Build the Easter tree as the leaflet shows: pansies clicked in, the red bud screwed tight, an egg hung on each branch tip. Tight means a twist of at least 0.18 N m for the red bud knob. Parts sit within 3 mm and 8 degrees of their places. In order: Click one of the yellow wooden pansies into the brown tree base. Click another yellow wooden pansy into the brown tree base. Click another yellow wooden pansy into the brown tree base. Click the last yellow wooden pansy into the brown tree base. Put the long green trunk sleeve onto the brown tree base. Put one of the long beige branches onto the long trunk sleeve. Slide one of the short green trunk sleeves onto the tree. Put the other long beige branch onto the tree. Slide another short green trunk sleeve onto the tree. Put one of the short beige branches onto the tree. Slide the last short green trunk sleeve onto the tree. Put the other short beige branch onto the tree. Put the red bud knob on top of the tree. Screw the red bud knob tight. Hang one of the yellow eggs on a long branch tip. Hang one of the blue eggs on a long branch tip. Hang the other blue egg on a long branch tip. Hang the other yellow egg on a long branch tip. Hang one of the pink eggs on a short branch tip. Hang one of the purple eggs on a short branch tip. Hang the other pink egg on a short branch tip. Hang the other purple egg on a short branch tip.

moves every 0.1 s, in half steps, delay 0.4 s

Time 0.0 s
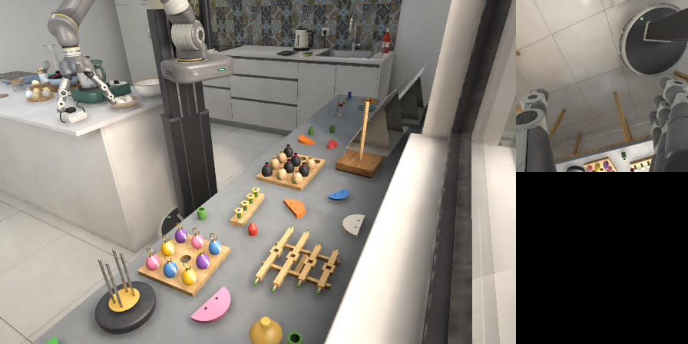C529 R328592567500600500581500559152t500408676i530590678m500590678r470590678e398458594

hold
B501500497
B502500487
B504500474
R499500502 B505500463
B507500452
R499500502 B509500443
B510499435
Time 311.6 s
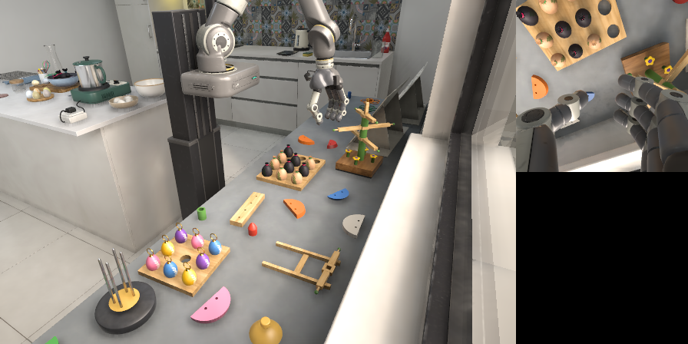C529 R554607535509599495584495554041t500467676i530531678m500531679r470531678e512462590

R441524424496486498500
R439522428499486498500e495504416
R435524429499486498500e489506414
R429526431496486498500e485508416
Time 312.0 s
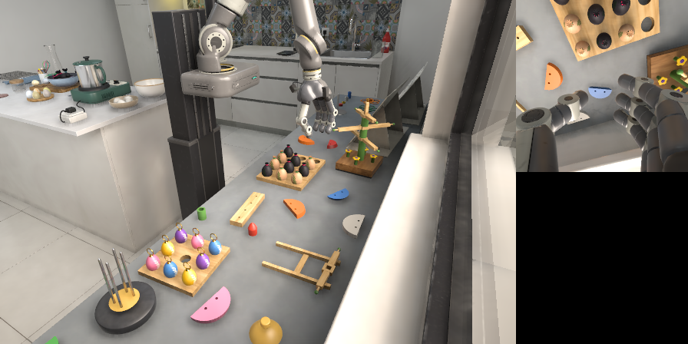C529 R540613516511599494576495564041t500467676i530531678m500531679r470531678e514462573

R424524437496486498500
R421522444498486497500
R420522449498488497500
R417524452498488497500
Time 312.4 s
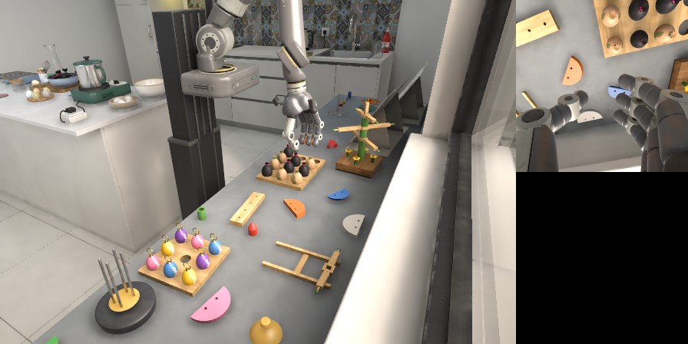C529 R527618502513599494570495571041t500467676i530531678m500531679r470531678e512463555

R415526458498488497500
R411528464495488496500
R409526470495488496500
R408524473496488495500
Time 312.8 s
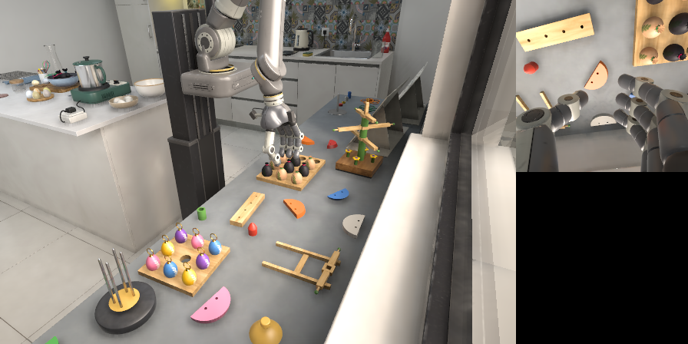C529 R509623491516599494562495578041t500467676i530531678m500531679r470531678e506466537

R409522475498490497500
R408522476498490497500
R407520479496490495500
R406520480496492495500
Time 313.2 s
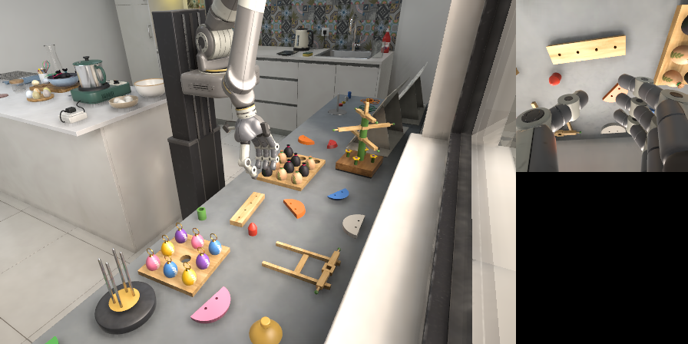C529 R489629484519598493555495583041t500467676i530531678m500531679r470531678e497471522

R411518481498492497500
R418518483498492497500
R425518483498492497500
R433520487498494497500
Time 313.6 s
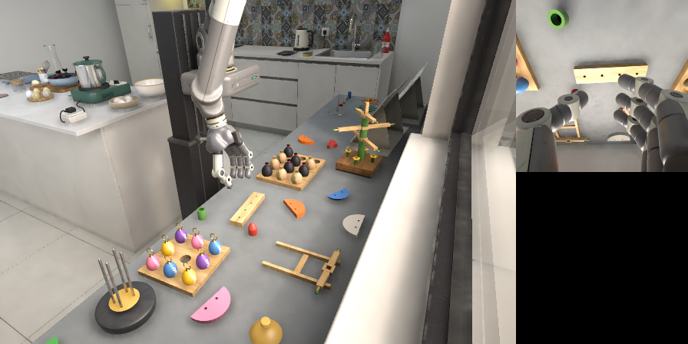C529 R469634479523597492548495587041t500467676i530531678m500531679r470531678e487477509

R447524492499496498500
R459530495497498500500
R470534500
R476532501
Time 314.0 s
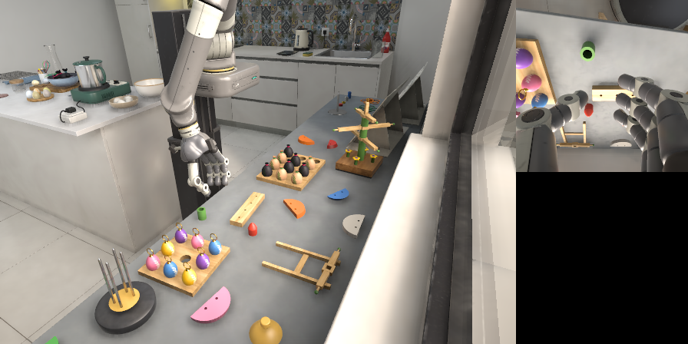C529 R452638476526596493543495590041t500467676i530531678m500531679r470531678e477484500

R484526502
R488520501
R491514502
R494508499
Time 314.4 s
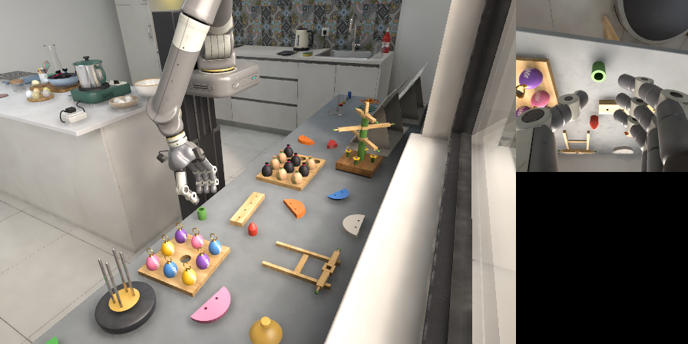C529 R444646476527596492542496591041t500467676i530531678m500531679r470531678e471491494

R497504500
hold
hold
R501502502
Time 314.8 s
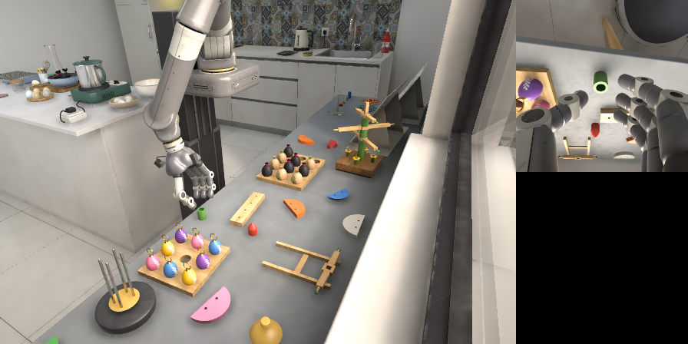C529 R443648476527596492542496591041t500467676i530531678m500531679r470531678e469495492

R503506500
R503512500
R503518498
R503520498
R505522496
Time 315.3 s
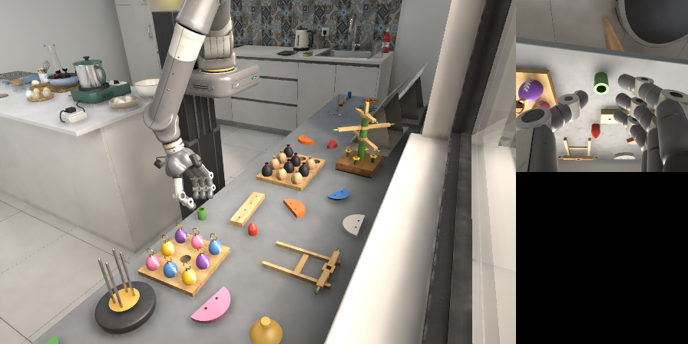C529 R443649476527596492542496591041t500467676i530531678m500531679r470531678e469495491

R504522499
R504520499
R504518499
R503516500
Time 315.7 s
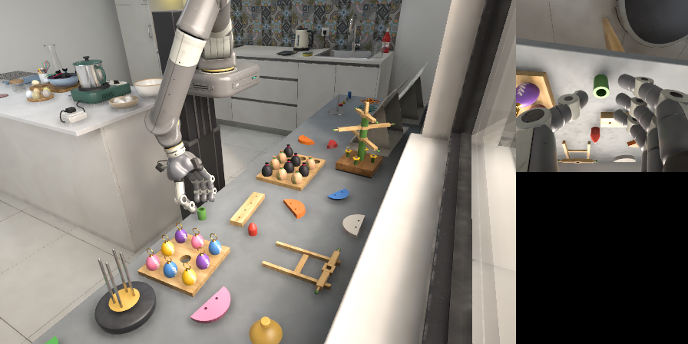C529 R443653475527596492542496591041t500467676i530531678m500531679r470531678e469499489

R502512499
R500508500
R500506500
hold
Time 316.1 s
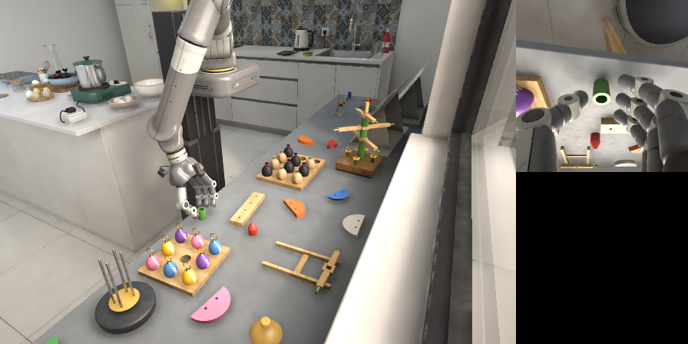C529 R444658475527596492542496591041t500467676i530531678m500531679r470531678e469503488

R498502501
R498500501
hold
hold
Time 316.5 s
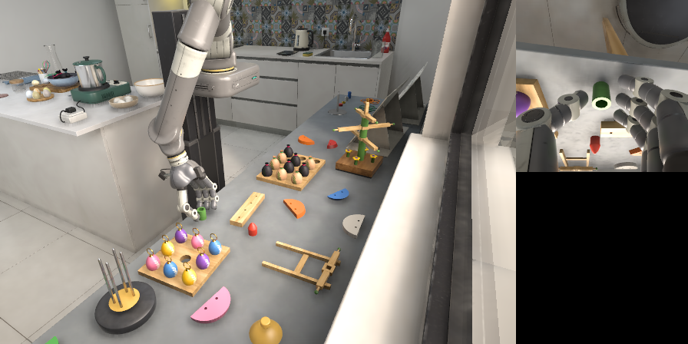C529 R444659475527596492542496591041t500467676i530531678m500531679r470531678e469504487

Rt500504500i500495500m500495499r500496500
Rt500511500i500488500m500488499r500489500
Rt500503499i500498499m500497499r500499500
Rt500502500i500497500m500498500r500498500
Rt500504500i500496500m500496500r500495500
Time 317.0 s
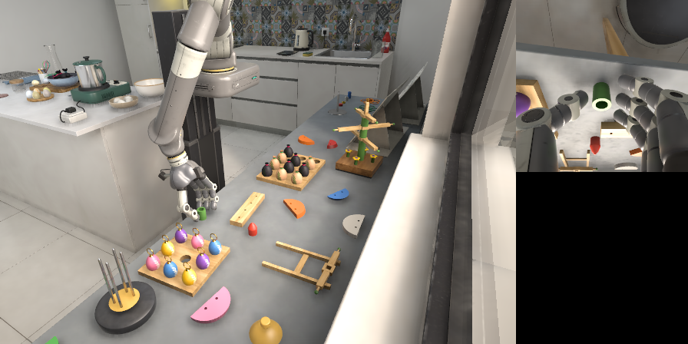C529 R444659475527596492542496591041t500467676i530531678m500531679r470531678e469504487

Rt500504500i500496500m500496500r500496500
Ri500495500m500495500r500495500
Rt500500499i500499500m500499500r500501500
Rt500502499i500499499m500498499r500499499
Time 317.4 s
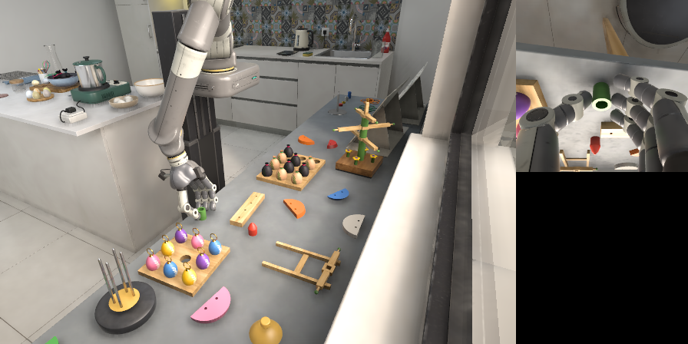C529 R444659475527596492542496591030t500472675i530525678m500525678r470526678e469504487

Rt500505498i500498499m500497499r500499499
Rt500505499
Rr500499500
hold
